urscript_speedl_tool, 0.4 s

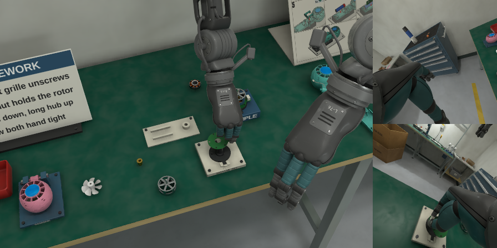R 67 764 604, 1 100 -2, 15 -2 -99, 2, tips 16 34 124, 16 56 126, 7 45 63, -10 43 56. L 150 537 355, 0 100 0, 69 0 72, 96, tips 15 12 123, 21 -106 124, 4 -106 125, -13 -107 122. Base. Camera 829, -4 76 64, 100 5 0

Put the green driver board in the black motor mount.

speedl(in_tool([0.006, 0.005, 0.008, 0.00, 0.00, -0.04]), a=5) # right
rq_move(255) # right
set_thumb([-0.002, 0.000, -0.002]) # right
set_index([0.000, 0.000, 0.000]) # right
set_middle([0.000, 0.000, 0.000]) # right
set_ring([0.000, 0.000, 0.000]) # right
speedl(in_tool([0.000, 0.000, 0.000, 0.00, 0.00, 0.00]), a=5) # left
rq_move(0) # left
set_thumb([0.000, 0.000, 0.000]) # left
set_index([0.000, 0.000, 0.000]) # left
set_middle([0.000, 0.000, 0.000]) # left
set_ring([0.000, 0.000, 0.000]) # left
set_base([0.000, 0.000, 0.000])
